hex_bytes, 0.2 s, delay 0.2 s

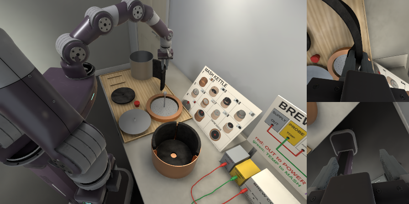R -117 456 136, 0 100 0, -10 0 -99, 94. L 77 609 958, 1 100 1, 100 -1 3, 15. Base. Camera 819, 0 70 72, 100 0 0

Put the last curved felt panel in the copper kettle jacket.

80080080080080080000062282E6958017FF98FE68800800800
